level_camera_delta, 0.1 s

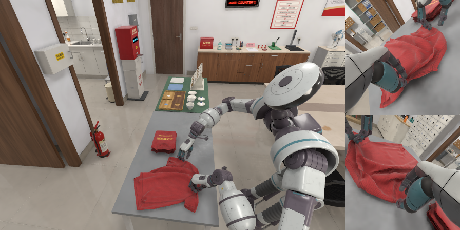R 72 1027 955, -8 99 -7, -79 -11 -61, 24, tips 21 36 153, 29 80 155, 6 80 155. L 136 1024 685, -7 100 3, 91 8 -42, 0, tips 22 -54 151, 31 -70 153, 6 -67 152. Base. Camera 1075, -1 55 83, 100 2 0

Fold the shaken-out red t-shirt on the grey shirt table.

R500507500500500500517t500490500i500510500m500510500 L500500500t504474487i498519492m500506497 B500500500
